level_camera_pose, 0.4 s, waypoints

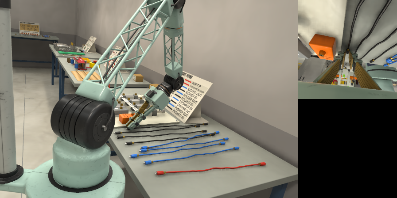R -31 503 1162, -60 72 -35, 51 0 -86, 14. Base. Camera 534, 4 29 96, 99 -13 0
R492626541440572465551500414014 B500500500

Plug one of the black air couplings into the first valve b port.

R492622541440572465551500414000
